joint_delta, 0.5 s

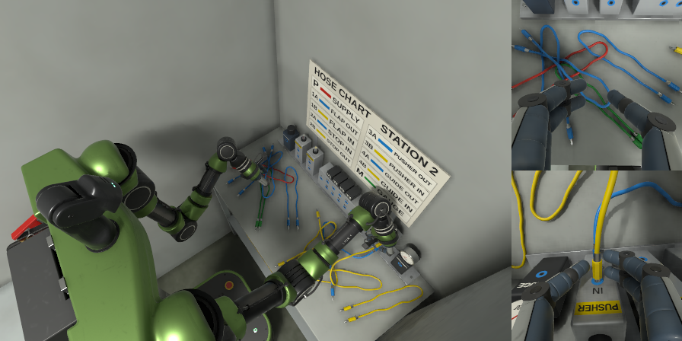R joints -5 39 69 -42 -104 -96, 694 -237 102, 5 0 -100, -1 100 0, 17, tips 0 -17 145, 12 16 147, -12 16 146. L joints 12 2 127 47 -108 86, 514 223 142, 47 0 -88, -8 -100 -4, 25, tips 0 21 145, 12 -21 147, -12 -21 147. Torso joints 607. Base. Camera 212 -380 1277, 22 48 -85, 83 -54 -10

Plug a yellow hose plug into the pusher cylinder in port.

R500485525500498494499t500502500i500498500m500498500 L500500500500500500499t500501500i500499500m500499500 B500500500
